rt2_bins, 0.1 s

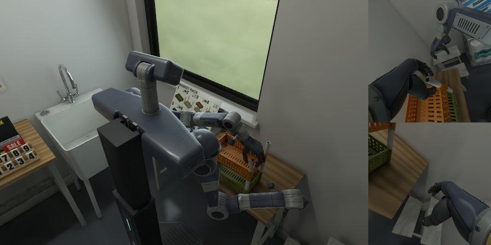R 402 -482 132, 0 0 -100, 100 0 0, 76, tips 15 1 125, 24 92 126, 6 92 125, -10 40 66, -21 39 59. L 384 -261 290, -1 -5 -100, -37 93 -5, 30, tips 15 -25 124, 24 -70 126, 6 -70 125, -10 -42 60, -22 -41 55. Base. Camera -365 -600 1138, 54 58 -62, 72 -70 -3

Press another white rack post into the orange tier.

0 128 128 128 128 128 128 55 128 128 128 128 128 128 128 128 128 128 128 128 128 128 128 128 128 129 128 128 128 171 128 128 128 128 128 128 128 128 128 128 128 128 128 128 128 128 128 128
